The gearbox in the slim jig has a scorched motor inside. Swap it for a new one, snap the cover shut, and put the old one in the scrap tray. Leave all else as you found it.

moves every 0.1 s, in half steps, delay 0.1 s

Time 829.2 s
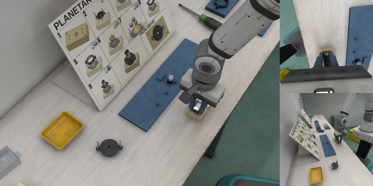C553 R547731406501600502418500557022e586589389

R500502500
R500504500497500503500
R500504500495500503500
R502504501
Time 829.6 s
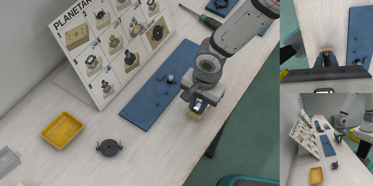C553 R547731406498600499418499557022e586590390

R502504501498500501515
R500502500498500501509
hold
hold
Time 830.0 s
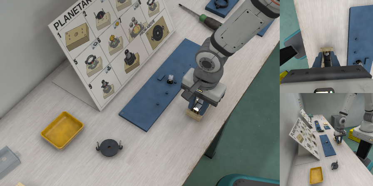C553 R547732406498600497418500557032e586590391

hold
hold
R501500502
R511500514
R518498524502500499500
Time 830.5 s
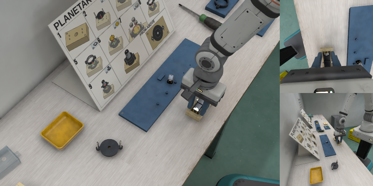C553 R547732407498600497418500557031e587590392

R520498531
R520498531502500499500
R522498531502500499500
R521498529502500499500
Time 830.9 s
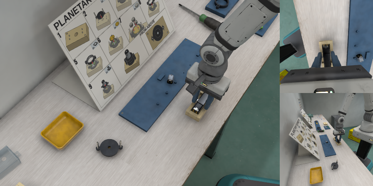C553 R552732413499600499418500557031e589590395

R513500518502500499500
hold
hold
hold
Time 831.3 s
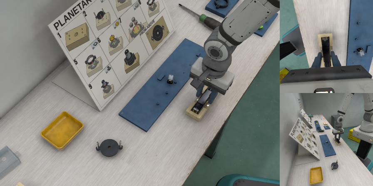C553 R554732417499600500418499557031e590589396

R491500487
R484498477
R489498482
hold
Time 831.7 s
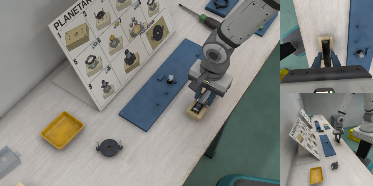C553 R552732414499600500418499557031e589590394

R500500500
R500500500500500500469
hold
hold
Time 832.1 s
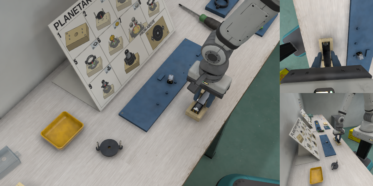C553 R552732413499600500418499557028e589589394

hold
hold
R500500500500504500500
R500500500500508500500
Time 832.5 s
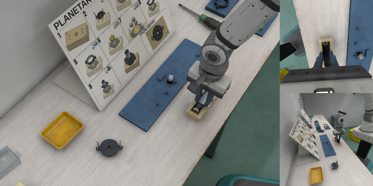C553 R552732413499600500418499557022e589589394

R501500498500508500500
R502500499500510500500
R502500499499510498500
R504500499499512498500
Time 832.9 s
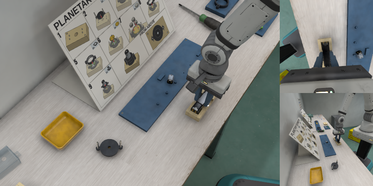C553 R552732414499600501420499560022e589590394

R504498499498512499500
R504498499500512500500
R505496497
R505496497498512499500
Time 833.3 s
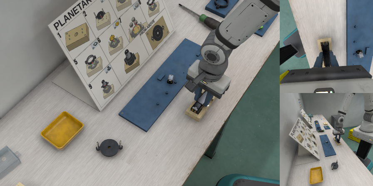C553 R551732414499600500422499562022e589589394

R505494497
R505494497498514499500
R505494497
R504492499
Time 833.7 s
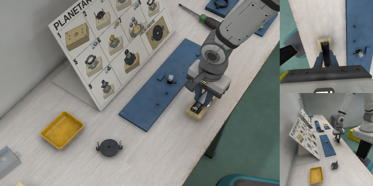C553 R551731414499600500422499563022e589589394

hold
hold
hold
R504496499500506500500
R504496499500498500500
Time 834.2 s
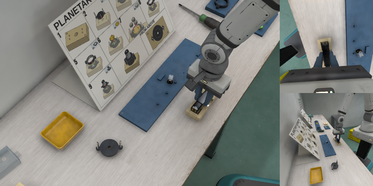C553 R552731414499600500422499563022e589589394

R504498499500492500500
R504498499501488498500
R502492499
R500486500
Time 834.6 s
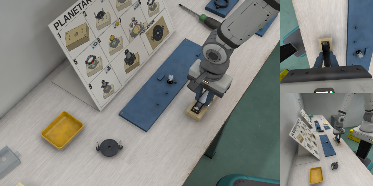C553 R552730414499600500418499558022e590589393

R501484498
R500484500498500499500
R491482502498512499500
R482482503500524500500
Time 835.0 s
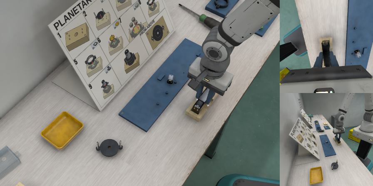C553 R552728414500600500418500558022e592587392

R472486504500528500500
R463490504500530500500
R455492506500530500500
R450494506500530500500
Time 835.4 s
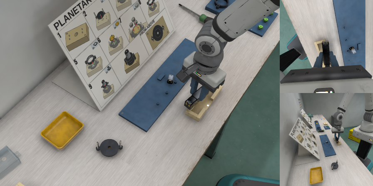C553 R545724414500600500434500575022e590588391

R446496505500530500500
R444498507501530502500
R446502507499528502500
R448502506500528500500
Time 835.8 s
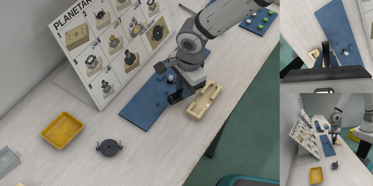C553 R534724416500600500450500587022e586591392

R455506506500530500500
R461510505499530502500
R470512504499530502500
R479514502500528500500
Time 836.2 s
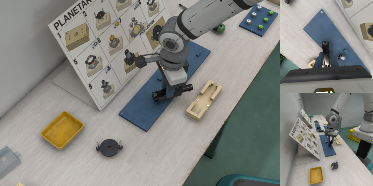C553 R523726417499600500473500596022e578596394

R489508501502516501500
R498502501
R502500501500500500500
hold
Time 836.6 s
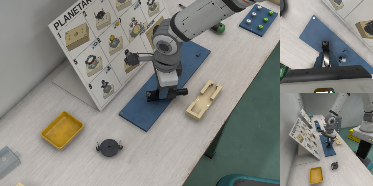C553 R521727417499600501483499599022e577597394

hold
hold
R496502501
R493504502
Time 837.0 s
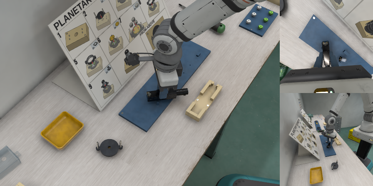C553 R521727418499600501483499599022e576597394

R495506503
R498506501
R500508500
R501508498
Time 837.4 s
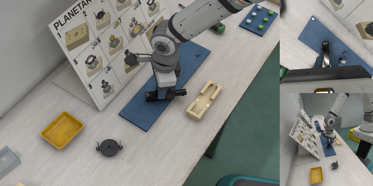C553 R520729418499600501483499599022e575599394

R500508500
R500506500
R500504500
R500502500500500500515
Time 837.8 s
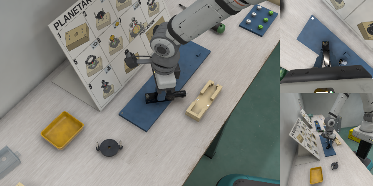C553 R520730418499600501483499599022e574599395

R500502500500500500507
hold
hold
hold
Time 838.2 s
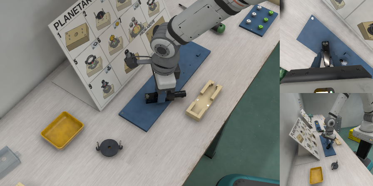C553 R520731418499600501483499599029e574599395

hold
R502500501
R506502502
R510504501
R512506501
